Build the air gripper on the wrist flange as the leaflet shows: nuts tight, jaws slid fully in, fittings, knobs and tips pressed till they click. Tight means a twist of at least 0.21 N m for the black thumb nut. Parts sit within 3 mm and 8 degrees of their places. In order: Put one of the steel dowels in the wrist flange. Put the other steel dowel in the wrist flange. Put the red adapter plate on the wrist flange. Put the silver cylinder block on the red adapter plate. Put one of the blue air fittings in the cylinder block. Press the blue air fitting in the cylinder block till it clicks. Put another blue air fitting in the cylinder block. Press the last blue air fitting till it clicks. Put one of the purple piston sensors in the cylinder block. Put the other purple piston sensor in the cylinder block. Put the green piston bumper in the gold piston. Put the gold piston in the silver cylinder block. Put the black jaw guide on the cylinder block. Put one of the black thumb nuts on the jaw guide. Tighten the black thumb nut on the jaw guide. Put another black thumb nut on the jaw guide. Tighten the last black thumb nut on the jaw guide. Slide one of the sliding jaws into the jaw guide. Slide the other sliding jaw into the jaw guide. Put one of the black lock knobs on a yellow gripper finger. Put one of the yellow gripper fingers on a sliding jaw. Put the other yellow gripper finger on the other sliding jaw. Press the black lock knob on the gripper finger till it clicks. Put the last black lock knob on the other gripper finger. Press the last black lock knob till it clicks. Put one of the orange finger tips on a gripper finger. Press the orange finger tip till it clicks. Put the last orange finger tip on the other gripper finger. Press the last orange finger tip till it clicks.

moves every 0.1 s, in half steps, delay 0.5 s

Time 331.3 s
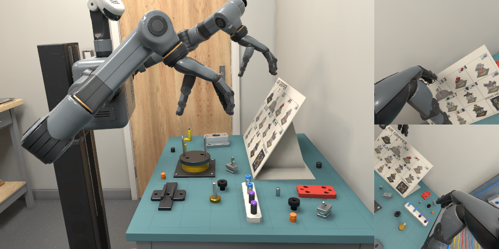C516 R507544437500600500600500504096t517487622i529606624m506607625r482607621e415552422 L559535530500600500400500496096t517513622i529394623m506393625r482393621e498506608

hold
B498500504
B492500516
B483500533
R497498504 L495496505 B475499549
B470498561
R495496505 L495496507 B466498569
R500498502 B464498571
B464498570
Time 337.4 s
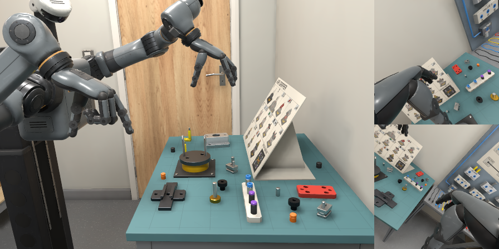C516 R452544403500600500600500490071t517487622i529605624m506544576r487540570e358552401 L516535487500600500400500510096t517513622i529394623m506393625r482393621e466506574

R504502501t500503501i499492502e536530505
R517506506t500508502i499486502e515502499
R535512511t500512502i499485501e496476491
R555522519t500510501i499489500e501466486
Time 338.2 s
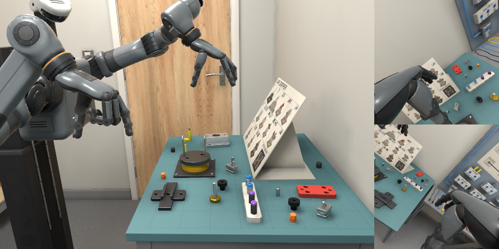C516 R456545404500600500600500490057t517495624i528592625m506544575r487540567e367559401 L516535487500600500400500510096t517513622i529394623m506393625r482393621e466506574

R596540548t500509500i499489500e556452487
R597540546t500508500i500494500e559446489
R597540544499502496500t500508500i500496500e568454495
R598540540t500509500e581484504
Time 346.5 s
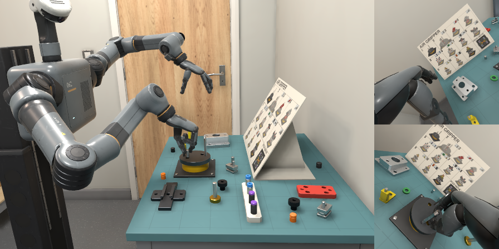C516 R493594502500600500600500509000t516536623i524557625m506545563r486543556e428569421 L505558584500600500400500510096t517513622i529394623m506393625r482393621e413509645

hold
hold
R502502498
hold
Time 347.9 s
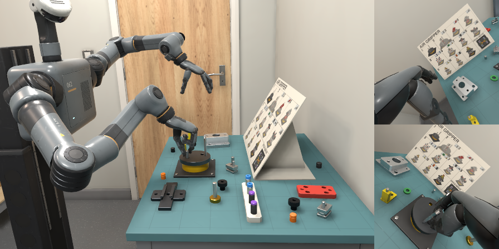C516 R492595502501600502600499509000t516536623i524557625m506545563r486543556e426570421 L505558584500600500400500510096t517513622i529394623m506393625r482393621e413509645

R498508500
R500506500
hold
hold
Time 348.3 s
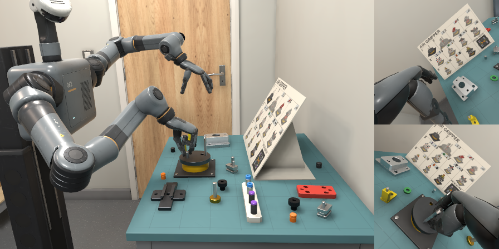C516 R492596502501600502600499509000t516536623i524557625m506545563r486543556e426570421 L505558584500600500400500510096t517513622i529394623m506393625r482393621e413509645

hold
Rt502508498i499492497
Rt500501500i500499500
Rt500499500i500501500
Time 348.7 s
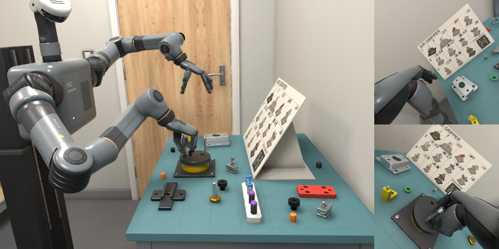C516 R492598502501600502600499509000t516536623i524557625m506545563r486543556e426571421 L505558584500600500400500510096t517513622i529394623m506393625r482393621e413509645

Rt500499500i500502500
Rt501498500i500502500
Rt501498500i500502500
Rt501495500i501504500m500499504r500498504
Rm500500506r500499505
Rm500500506r500499505
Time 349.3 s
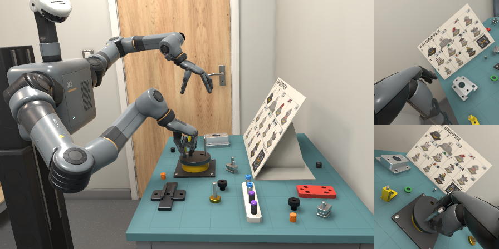C516 R492598502501600502600499509001t516534624i525559626m506545563r486543556e426571421 L505558584500600500400500510096t517513622i529394623m506393625r482393621e413509645

Rm500500506r500499506
Rm500500505
Rm500500504r500499504
Rm500500503
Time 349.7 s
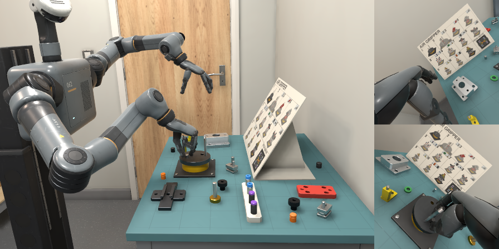C516 R492597502501600502600499509006t517531624i525562625m506544565r487542558e426571421 L505558584500600500400500510096t517513622i529394623m506393625r482393621e413509645

hold
Rr500500501
hold
hold
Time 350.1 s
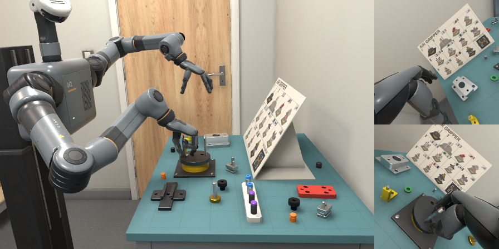C516 R492597502501600502600499509008t517529624i525564625m506544573r487541565e426571421 L505558584500600500400500510096t517513622i529394623m506393625r482393621e413509645

L498500498
L498502487494500501500
L496504471485498503500
L493506452475496505500
L489504431464494509500
L487502414452492515500
L484496399441488521500
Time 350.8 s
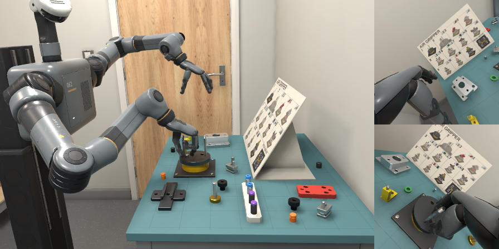C516 R492597502501600502600499509008t517529624i525564625m506544575r487540567e426571421 L505558583500600499400500510096t517513622i529394623m506393625r482393621e413510645

L482486388431482527500e527516495
L481474382424478534500e530518494
L483460380418474543500e531526496
L490448388411468556500e534530495
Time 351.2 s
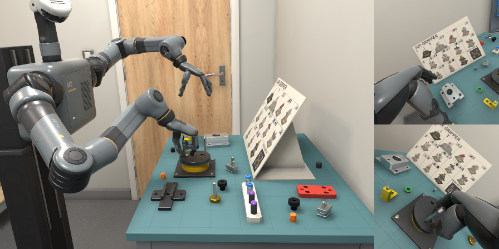C516 R492597502501600502600499509008t517529624i525564625m506544575r487540567e426571421 L503559568493596473400495506096t517513622i529394623m506393625r482393621e417512644

L502436398405462567500e534532493
L519430414403456578500e540538486
L540430433400450590500e540540484
L564438454400446600500
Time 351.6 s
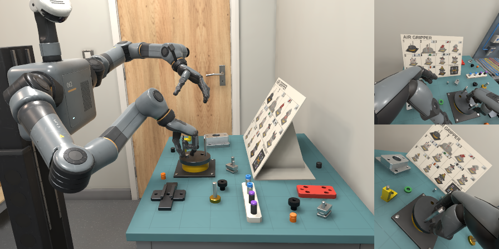C516 R492598502501600502600499509008t517529624i525564625m506544575r487540567e426571421 L498553542481565426404471499096t517513622i529394623m506393625r482393621e423517643

L585456474400444611500
L600484491403442619500
L607512507404442623500
L605538515408442622500
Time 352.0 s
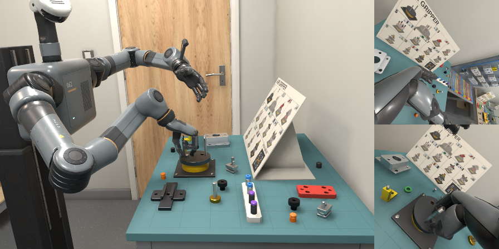C516 R492598502501600502600499509008t517529624i525564625m506544575r487540567e426571421 L502536522494492400435425510096t517513622i529394623m506393625r482393621e432524640

L595560517413442619500
L581574514418440616500
L563582511421440611500e537530456
L544580503426442603500e536526454
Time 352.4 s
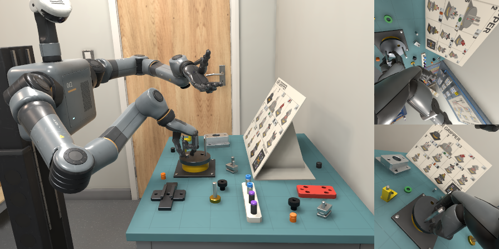C516 R492597502501600502600499509008t517529624i525564625m506544575r487540567e426571421 L525530520560453436495417556096t517513622i529394623m506393625r482393621e441534635

L527576495432442596500e534524452
L513568488437442589500e535516450
L501560484445442583500e530510453
L492550478450446576500e528508453
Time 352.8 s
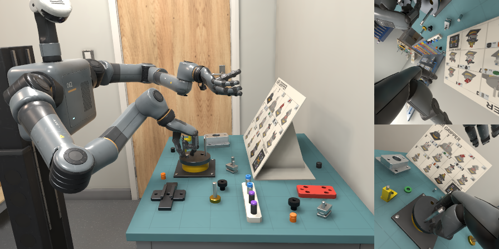C516 R492597502501600502600499509008t517529624i525564625m506544575r487540567e426571421 L544546525599503489511473596096t517513622i529394623m506393625r482393621e450542626

L483540474458448569500e526506452
L477534473465452562500e521506457
L475528473471456553500e518504461
L475520474476460546500e515502464
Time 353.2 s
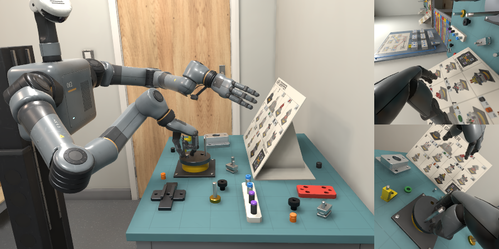C516 R492598502501600502600499509008t517529624i525564625m506544575r487540567e426571421 L547564524574566512472515595096t517513622i529394623m506393625r482393621e457546615

L474516476482466539500e512500470
L478512479485474532500
L481508484489478526500
L486504489494484519500
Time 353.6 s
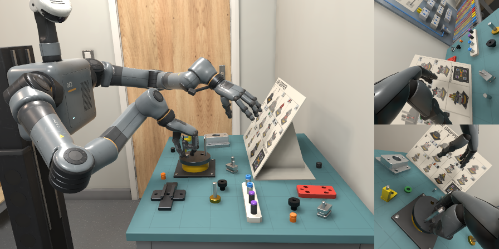C516 R492598502501600502600499509008t517529624i525564625m506544575r487540567e426571421 L541572518532594509433516572096t517513622i529394623m506393625r482393621e462547606

L491504494498490512500
hold
hold
hold
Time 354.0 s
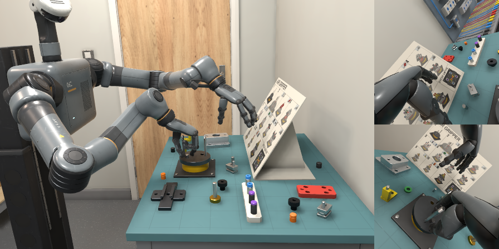C516 R492598502501600502600499509008t517529624i525564625m506544575r487540567e426571421 L535576513506600502416504555096t517513622i529394623m506393625r482393621e464548600

hold
Lm500510501r500504501
Lm500534493r502523499
Li500501500m500555472r505557481
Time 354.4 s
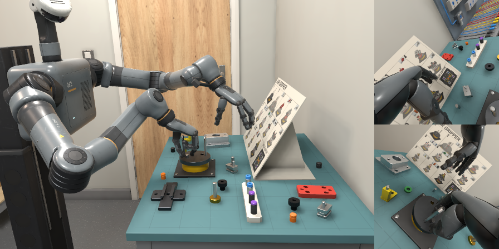C516 R492597502501600502600499509008t517529624i525564625m506544575r487540567e426571421 L534576513500600501414500551096t517513622i529394623m506393625r482393621e464548599

Lm500549458r504559457
Lm500526463r502537449
Lm500508480
Lm500502493
Lm500501495r500500496
R500496500 Lt500496501i499509501m500500496
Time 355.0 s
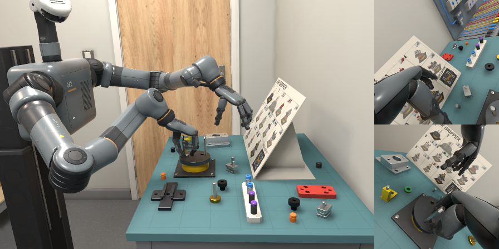C516 R492597502501600502600499509008t517529624i525564625m506544575r487540567e426571421 L534576513500600501414500551078t517513622i529395624m506441607r486438612e464548599

R500482500 Lt500491502i499514502
R498464498 Lt500490501i499515501
R498446487 Lt500488500i499513500
R500436469 L498504500500498500500t500488500i499511500
